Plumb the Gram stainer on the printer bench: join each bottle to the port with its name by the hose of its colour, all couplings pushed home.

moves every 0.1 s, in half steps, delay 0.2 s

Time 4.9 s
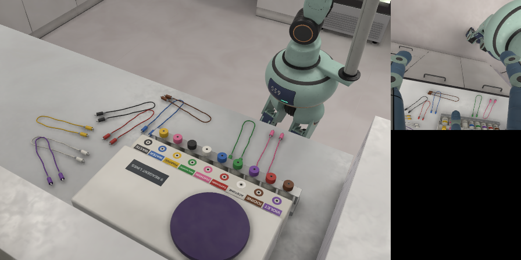C545 R543667625500600500567500426142t500418647i571541647m429541647e621603586

hold
B503498505
B510493519
B520486537
B529481551
B534478560
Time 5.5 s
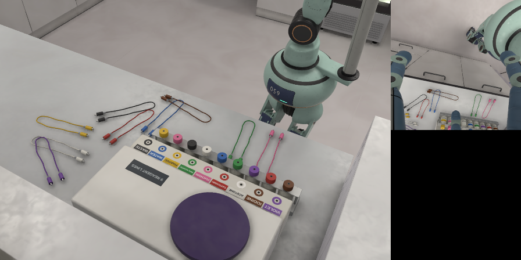C545 R540666622499600500570500429142t500418647i571541647m429541647e619603586

B535478562
B532479557
B526483546
B517489531
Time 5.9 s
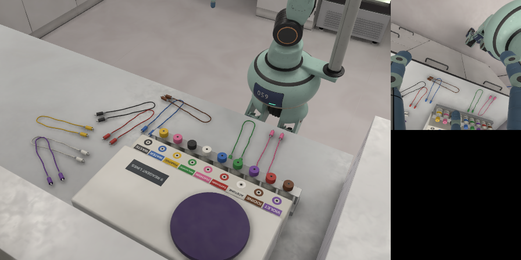C545 R518667605500600500582500442142t500418647i571541647m429541647e604603584

B506496513
hold
hold
hold
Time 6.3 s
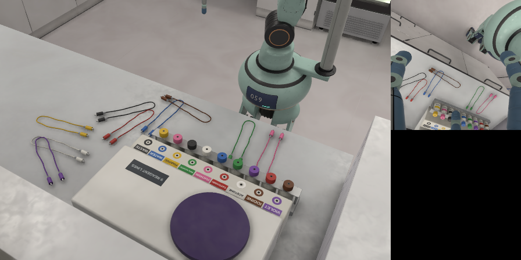C545 R510667596500600500586500449142t500418647i571541647m429541647e596603582

hold
hold
hold
hold
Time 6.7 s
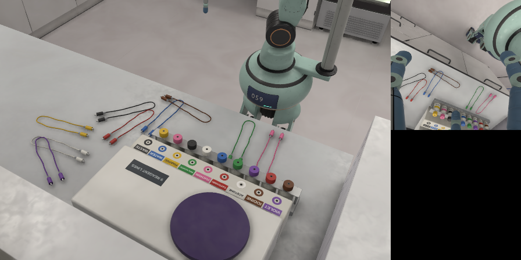C545 R510667596500600500586500449142t500418647i571541647m429541647e597603582

R494508483500498497500t500512500i490494500m510494500
R485516463498494493500
R479526444498490487500t500511500i491495500m509495500
R478534431498488484500t500507499i491495499m509495499
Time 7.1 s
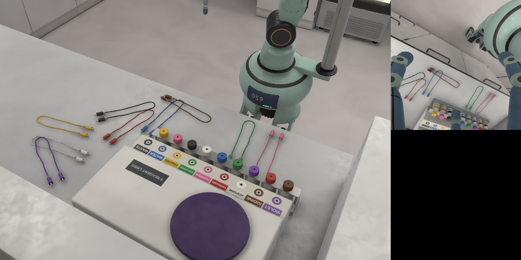C545 R510668594502600500587499450135t500424647i566538647m435538647e596603583

R482538424498488484500t500506500i491495500m509495500
R488540421498488484500t500505500i491495500m509495500
R493540421501488484500t500506500i490494500m510494500
R497538422501488484500t500507500i490494500m510494500
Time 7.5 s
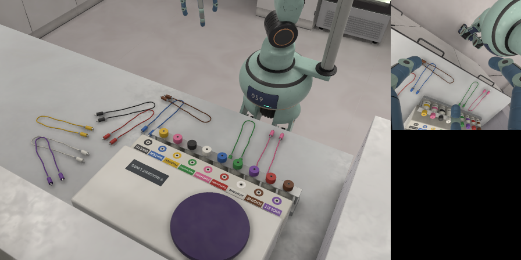C545 R506675579513599500590488458111t500435647i554531647m446531647e586602584

R502538421503488486500t500508500i490494500m510494500
R507538421503488486500t500508500i490494500m510494500
R513540421505488486500t500508500i490494500m510494500
R516540423505490486500t500508500i489494500m511494500
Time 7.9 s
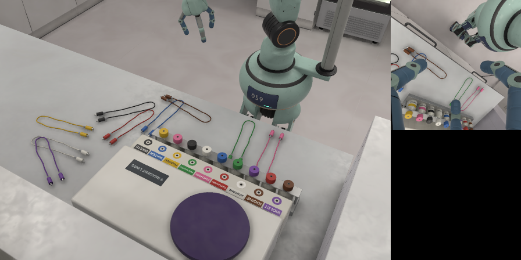C545 R506684561524597505592479466088t500443647i543525647m457525647e574604582

R519542426505490486500t500508500i489494500m511494500
R524542429507488487500t500511500i489494500m511494500
R530542429508488489500t500512500i489494500m511494500
R536542429508488489500t500512500i490494500m510494500
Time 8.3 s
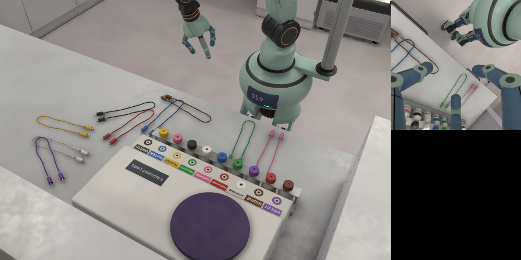C545 R510693545534593513592471472062t500453647i531518647m469518647e564607575

R540544433510488490500t500512500i495497500m505497500
R544544437510490490500t500513500i496498500m504498500
R549544438511490491500t500507500i498499499m502499499
R551542441511488491500t500508497i487493495m513493495
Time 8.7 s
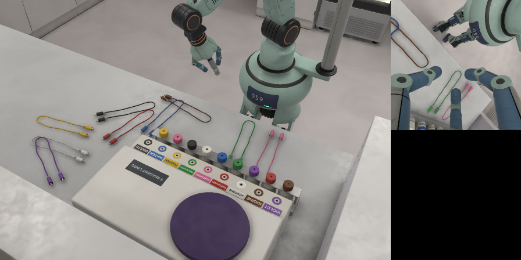C545 R519702530539589524591466479037t500468647i521512647m479512647e558611565

R554542444511488491500t500505500i499499500m501499500
R557546447513488493500t500508497i492495496m508495496
R559546451513488496500t500501501i505503502m495503502
R563546455513488496500
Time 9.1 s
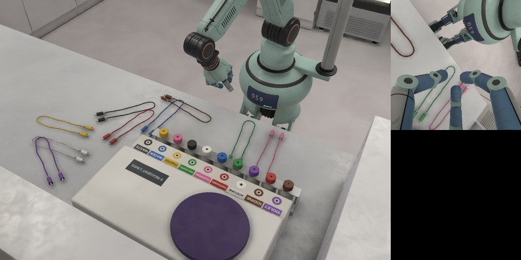C545 R531711518542583536591462483021t500478646i515509645m485509645e555617554

R566546461513488496500
R565544465513488496500
R566544469514488497500
R569544472514488497500
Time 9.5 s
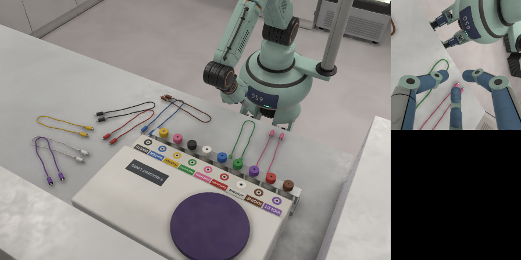C545 R544721508540577549591461488026t500478646i518511646m482511646e556624542

R573544476516486498500
R575542478514486500500
R570540485513488501500
R564536492513490501500
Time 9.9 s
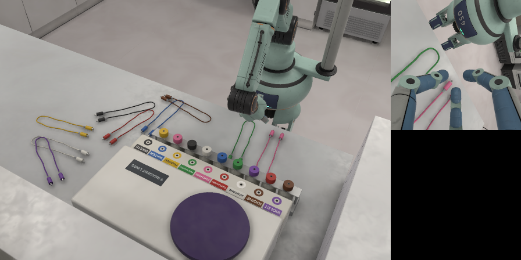C545 R560731503535570562592460493027t500478646i518511646m481511647e561632530

R548528494508492500500
R531518497506494500500
R516508498
hold
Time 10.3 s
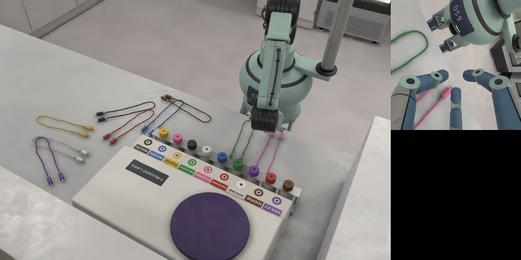C545 R572738501529565570592462497027t500478646i518511646m481511647e568639521

hold
hold
R500510500
R501522499497500500500
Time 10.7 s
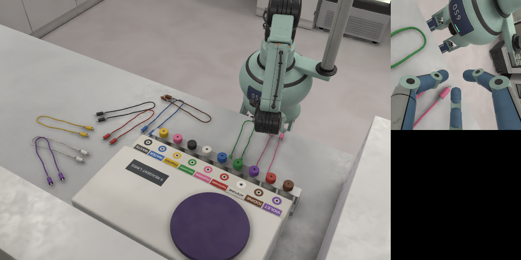C545 R573738501529564571592462497027t500478646i518511646m481511647e569640520

R501536499496502501500
R503544500496502501500
R503536500
R500522500499500501500
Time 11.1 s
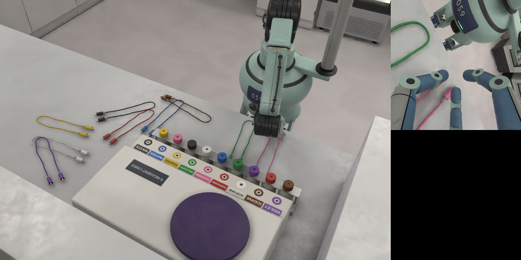C545 R574744501529566570593462497027t500478646i519511647m481511647e568642519

R500510500
hold
hold
R500500500i499499500m501499500
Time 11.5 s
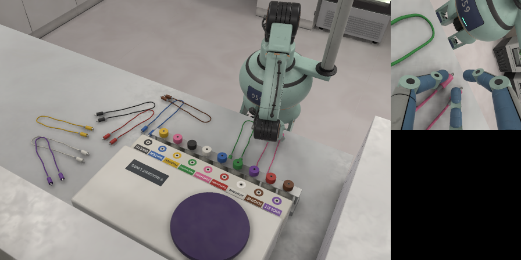C545 R574748501529567569593463498027t500478646i519511647m481511647e568645517

R500504500t500504499i494496498m506496498
R500506500t500500501i499500500m501500500
R499506499t500506498i493496497m507496497
R499506499t500500501i502501501m498501501
R500506500
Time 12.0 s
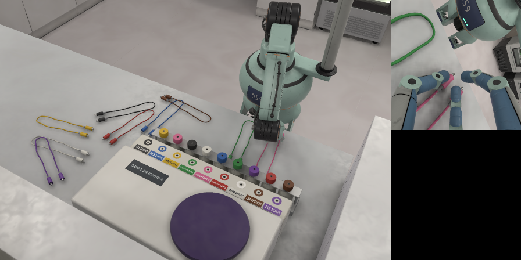C545 R574749501529567569593463498022t500480646i516509646m484509646e568645517

R501506501t500498501
R501506501
R500508500
R499508499
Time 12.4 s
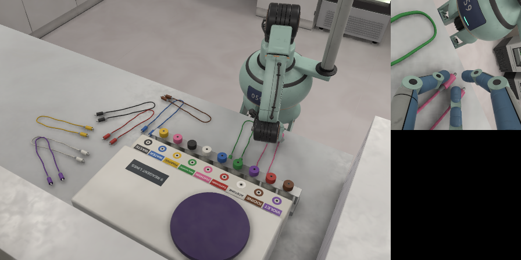C545 R574751501529567569593463498023t500480647i517510646m483510646e568646516

R500506500
R500506500
R500508500
R499506499
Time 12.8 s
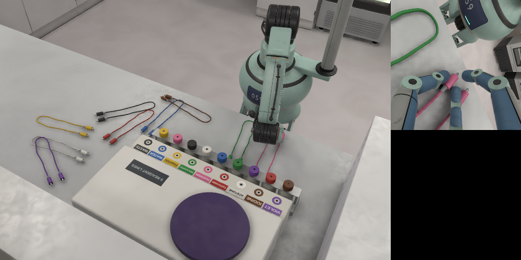C545 R574752501529567569593463498023t500480647i517510647m483510646e568647516

R500498500
Rt500497501
Rt500498501
hold
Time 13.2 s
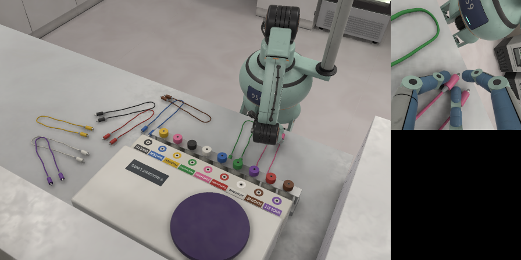C545 R574752501528567569593463498023t500481646i517510647m483510647e568647516

hold
hold
hold
R500502500t500505500i496498500m504498500
R500504500497500500500
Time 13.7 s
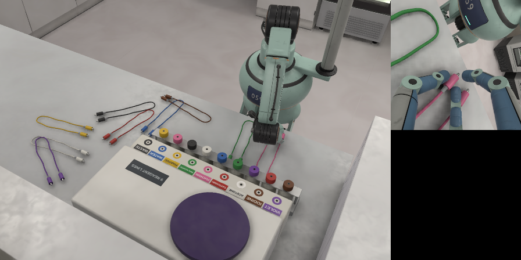C545 R574752501528567569593463498023t500480647i517510647m483510647e568647516

R500504500t500505500i496497500m504498500
Rt500505500i495497500m505497500
Rt500499500m500499500
R500502500i495498500
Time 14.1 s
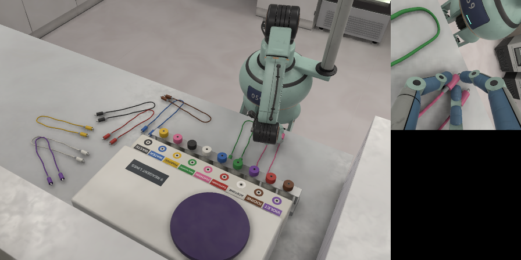C545 R574753501528567568593463498015t500485647i513508647m486509647e568647516

Ri495497500
Rt500499500i495497500m500499499
Ri495497500
Rt500502499i496498497m505496497
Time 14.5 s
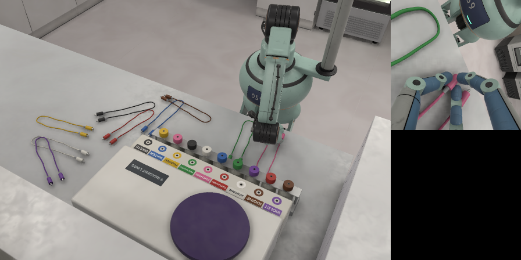C545 R574753501528567568593463498011t500485646i508505647m486509647e568647516

Rt500507497i491495493m511493494
R500500500t500506498i493496495m508494496
R501498499t500506498i492496495m508495497
R501494499t500506497i491495494m507494496
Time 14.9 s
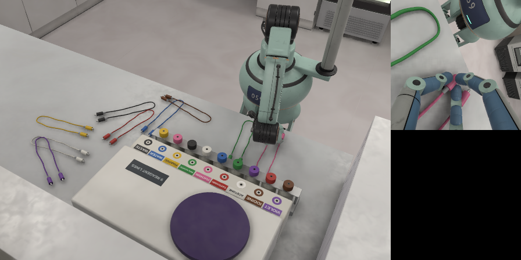C545 R574753501529567568593463498008t500486646i507504646m488508646e568647516

R500490500t500507497i490495494m508493496
R500488500t500508496i491495494m508493495
R500486500i493496496m508494495
R500482500t500502499i497499498m504498498
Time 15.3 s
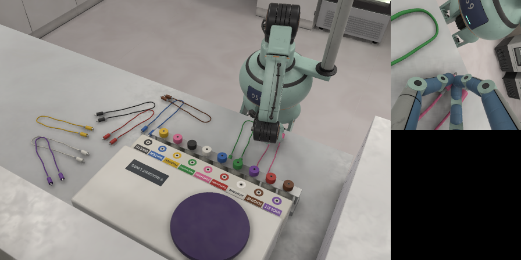C545 R574751501528568568593463498000t500489645i503501644m491506645e568646516

R501480501t500501502i501501503m501500502
R500500500
Rt500502501
Rt500505500m504497500
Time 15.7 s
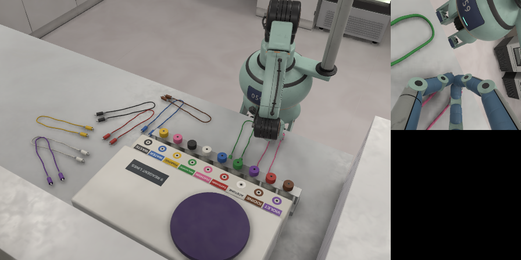C545 R574748501528568568593463498002t500489646i504502645m491506646e568643518

R500500500t500506500m505497500
Rt500506499m505497499
Rt500504498i496497498m504498497
Rt500501498i498498498m502499497
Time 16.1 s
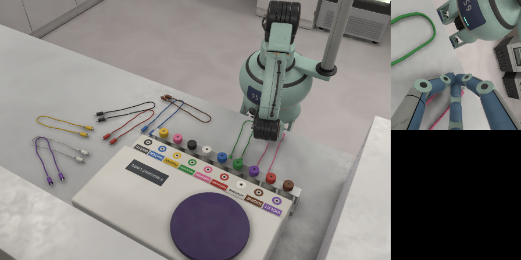C545 R574749501528567568593463498000t500491648i505503647m492505648e568644517

R499502501501500501500t500495499i505502499m497502499
R499504501t500490499i511506499m492505499
R500506500t500490500i512506500m492505500
R500508500m493504500
R500508500t500497500
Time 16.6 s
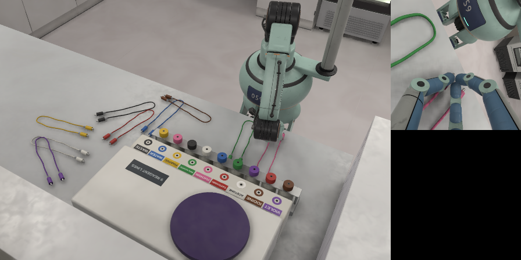C545 R574750501528567569593463498007t500487647i508505646m490506646e568645517

R500508500i502501500
R500508500
R500506500
R500506500
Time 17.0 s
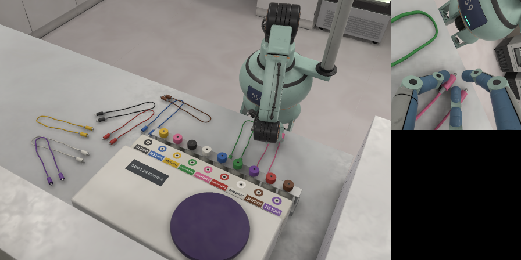C545 R574751501528567569593463498023t500480647i517510647m483510647e568646516

hold
R500504500
Rt500499500
R501506499
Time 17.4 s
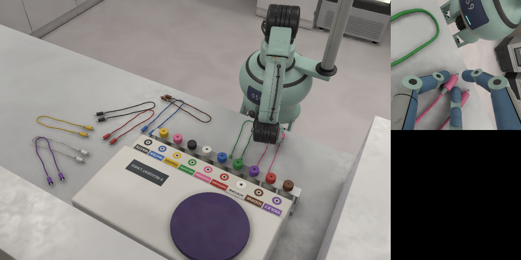C545 R573752501528567569593463498023t500481646i517510647m483510646e568646516

hold
R500500500t500497501
hold
Rt500497502
Rt500497502
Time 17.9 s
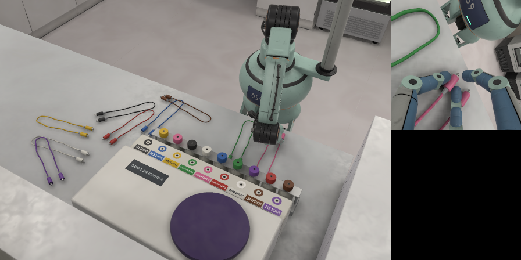C545 R573753501528567569593463498022t500482646i517510647m483510646e568647516

Rt500496502
hold
Rt500499500m506497500
Rt500508501
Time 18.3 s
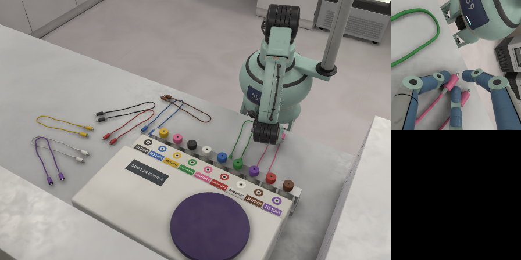C545 R573752501528567569593463498023t500481646i517510647m483510646e568647516

Rm506496500
R501500499m508495498
Rt500504500
Rm508493497
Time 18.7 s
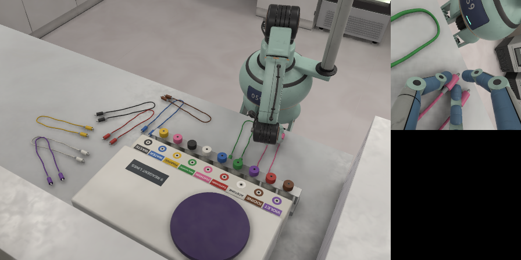C545 R573753501528567569593463498017t500486648i517510647m487508647e568647516

Rt500504499m506492497
Rm504492498
Rt500505498
hold
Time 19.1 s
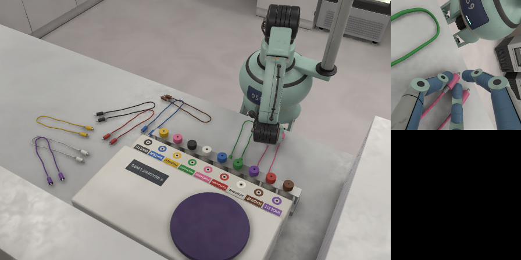C545 R574752501528567569593463498015t500486649i517510647m490508648e568647516

hold
R501498501501500499500
R501496501
R499492501500500497500
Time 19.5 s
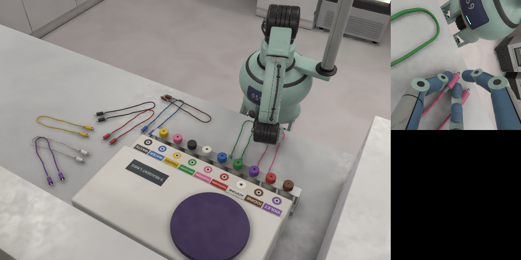C545 R574752501528567569593463498015t500486649i517510647m489508648e568647516

R497488500
R500486500500500500500
R501484499
R500480500
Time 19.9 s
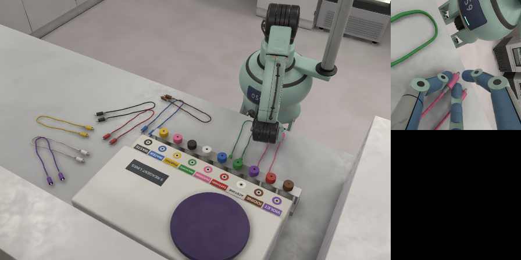C545 R573751501529567569592462498015t500486649i517510647m489508648e568646516

R500478500
R500476500
R500474500
R500476500
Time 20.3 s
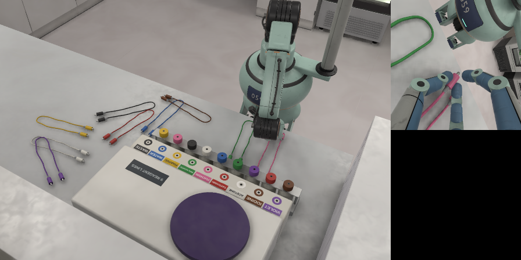C545 R574746501529567569593462498015t500486649i517510647m489508648e568643518

R500478500
R500486500
hold
hold
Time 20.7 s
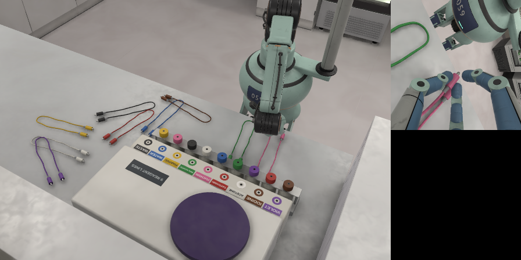C545 R574741501529567569593462498015t500486649i517510647m489508648e569640520

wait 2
Ri494497500
Ri494497501
hold
Ri494496500
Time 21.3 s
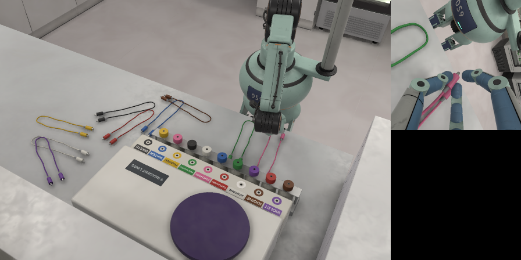C545 R574741501529567569593462498015t500486649i516509647m489508648e569640520

Ri494497499
hold
hold
hold
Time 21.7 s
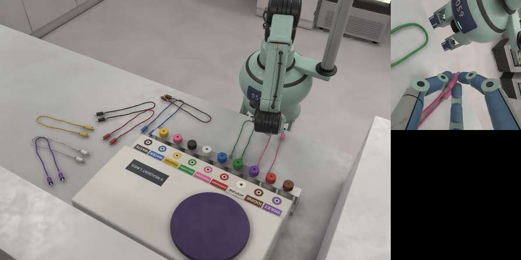C545 R574741501529567569593462498009t500486649i509505647m489508648e569640520

hold
Rt500523487i499499499m511492494
Rm512492493
Rt500520488m511490493
Rt500513491
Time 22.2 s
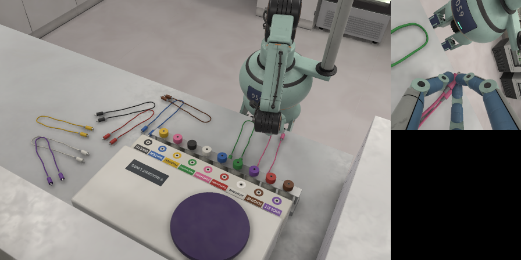C545 R574741501529567569593462498005t500490647i506504646m490511649e569640520

Rm507492495
hold
hold
Rm507492495
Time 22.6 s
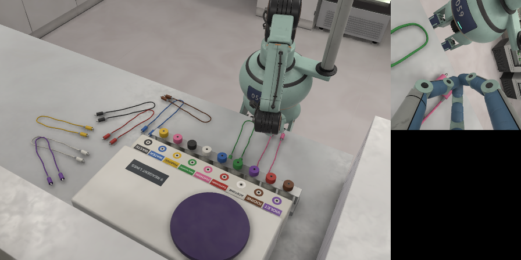C545 R574741501529567569593462498000t500498643i508507647m494507647e569640520

hold
hold
R500508500t500482504i509503500m489503500
R500514497500502503500
R500522497503504506500
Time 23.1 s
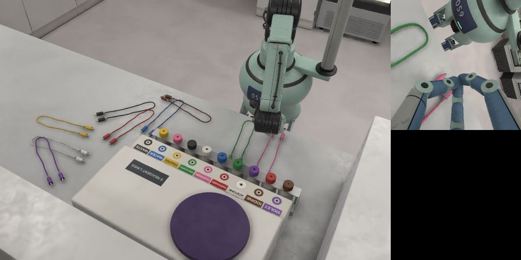C545 R574741501529567569593462498000t500498643i508507647m494507646e569640520

R501528499503504506500
R501528499503504506500
R501524499503504506500t500499500
R501520499501504504500
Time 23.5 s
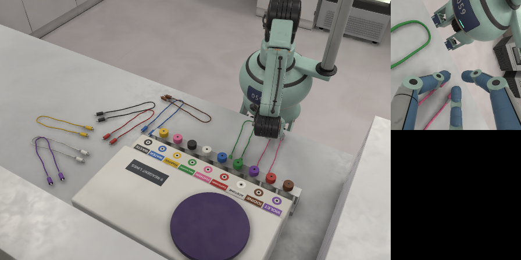C545 R574745500528566569594465495022t500481647i516510647m484510646e568643518

R501512499500502503500
hold
R500502500
hold
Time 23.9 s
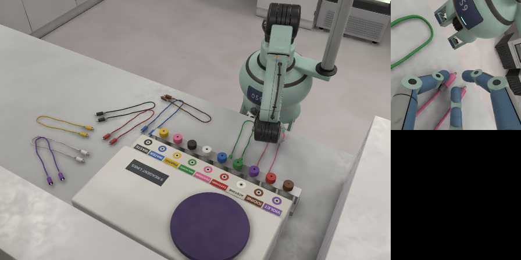C545 R574749500528566569594468492024t500480647i517510647m483510647e568646516

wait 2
R500504500
R500508500
R500510500
R500508500
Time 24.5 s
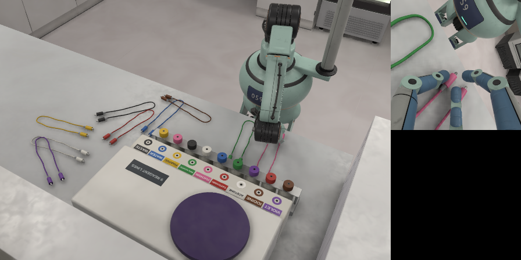C545 R574750500528566569595468492024t500480647i517510647m483510647e568646516

R500506500
R500506500
R500506500
R500504500
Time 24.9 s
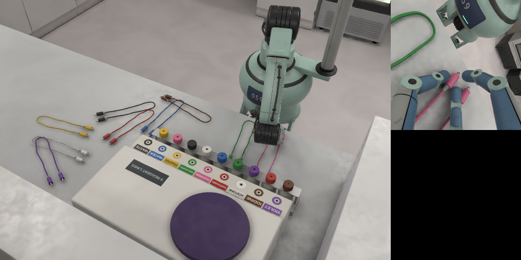C545 R574752500528566569595468492024t500480647i517510647m483510647e568647515

R500504500
R500504500m498499501
R500500500
hold
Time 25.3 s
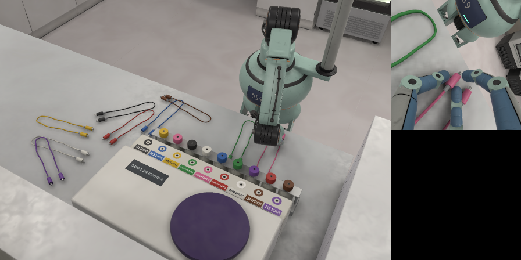C545 R574753500528566569595468492023t500480646i517510647m484511646e568648515

Rm497499501
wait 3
Rt500503500i498498500m499499500
Rt500509500i495497499m506496500
Rt500509500i495497500m505495501
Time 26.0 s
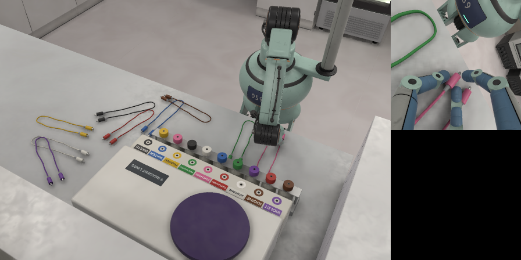C545 R574752500528566569595468493023t500480646i517510647m484510647e568648515

Rt500511499
Rt500512497
Rt500513496
Rt500515494
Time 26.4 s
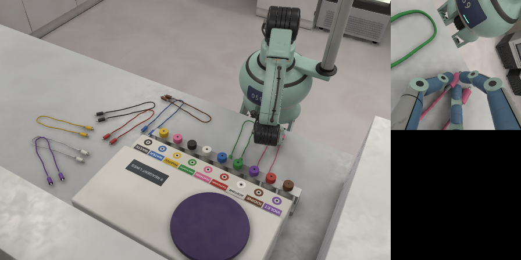C545 R574753500528566569595468492012t500488647i512507647m487510649e568648515

Rt500516492m503494498
Rt500516491
Rt500512491
hold
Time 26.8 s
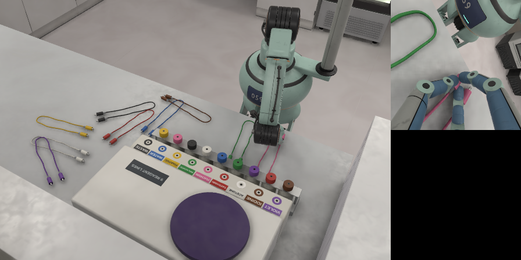C545 R574752500528566569595468492009t500498645i512507647m485515650e568648515

hold
hold
R501498499
R501496499500500503500
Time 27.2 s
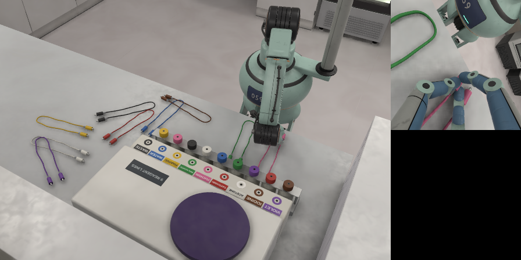C545 R574752500528566569595468493008t500500642i512508647m484516650e568648515

R500492500
R499490501
R500486500t500493504
R500484500t500487506
